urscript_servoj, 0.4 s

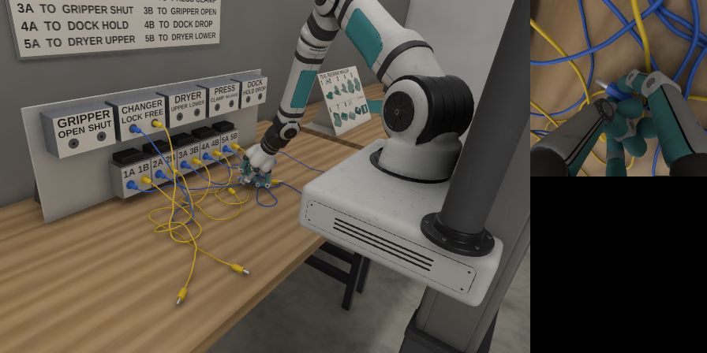R joints 29 55 105 -86 -22 -101, 606 -201 16, 48 15 -87, -85 34 -41, 27, tips 0 29 99, 14 -6 146, 15 22 108, -9 2 142, 15 4 119. Torso joints 784. Base. Camera -81 675 593, 51 -74 -45, -80 -60 9
servoj([0.5125, 0.9627, 1.8280, -1.5083, -0.3774, -1.7674])
rq_move(212)
set_thumb([0.000, 0.029, 0.099])
set_index([0.014, -0.006, 0.146])
set_middle([0.015, 0.022, 0.108])
set_ring([-0.009, 0.002, 0.142])
set_little([0.015, 0.004, 0.119])
set_torso([0.784])
set_base([0.000, 0.000, 0.0000])

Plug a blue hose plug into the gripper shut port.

servoj([0.5135, 0.9189, 1.8506, -1.5581, -0.3795, -1.7130])
set_thumb([0.000, 0.028, 0.100])
set_index([-0.004, 0.001, 0.135])
set_middle([0.016, 0.022, 0.108])
set_ring([0.006, -0.006, 0.132])
set_little([0.016, 0.006, 0.116])
set_base([0.000, 0.000, -0.0002])
